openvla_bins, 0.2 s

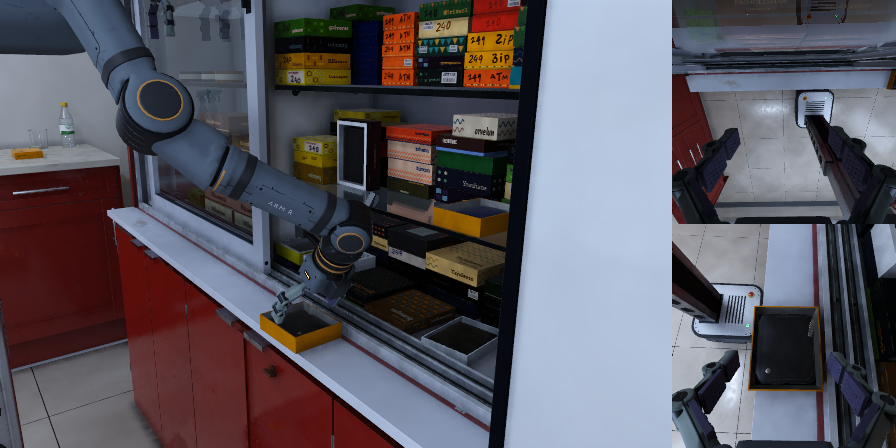R -57 157 983, -35 67 66, 80 -16 58, 106. L -445 -476 1388, 0 96 26, 59 21 -78, 106. Camera 459, 0 -96 -26

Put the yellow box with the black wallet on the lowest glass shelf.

130 133 130 128 127 127 255 128 128 128 128 128 128 255
